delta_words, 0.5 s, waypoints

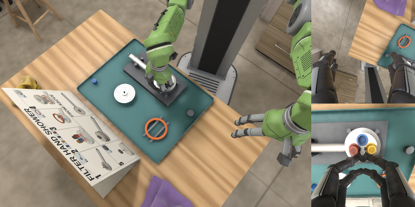R 3 810 413, 0 100 0, 74 0 -68, 14, tips 18 -15 146, 18 15 146, -18 5 142, -18 -6 143. L 280 593 144, 0 100 0, -93 0 37, 126, tips 18 74 147, 18 -74 147, -18 -74 147, -18 74 147. Base. Camera 887, -1 92 38, 100 1 0

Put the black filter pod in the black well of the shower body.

R down 2 cw 1 open 6t500496500i500503500m500503501r500498500 L right 0 B500500500
